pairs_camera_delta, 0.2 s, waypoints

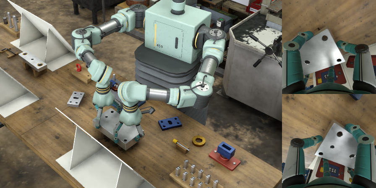R -160 101 1751, 0 78 63, 72 44 -54, 86, tips 0 -28 144, 59 18 148, -60 19 148. L -41 173 1665, 1 78 63, 72 43 -54, 90, tips 0 32 145, 56 -20 147, -63 -24 148. Camera 1243, 1 -78 -63

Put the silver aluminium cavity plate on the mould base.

R: position x=+0 y=-5 z=-4 rotation rx=+0.0 ry=-0.4 rz=+0.3 grip=-14 thumb thumb_x=+0 thumb_y=+0 thumb_z=-1 index index_x=-47 index_y=-12 index_z=-7 middle middle_x=+47 middle_y=-11 middle_z=-6 | L: position x=+0 y=-5 z=-5 rotation rx=-0.2 ry=-0.4 rz=+0.9 grip=-15 thumb thumb_x=+0 thumb_y=-4 thumb_z=-1 index index_x=-48 index_y=+12 index_z=-9 middle middle_x=+49 middle_y=+15 middle_z=-5
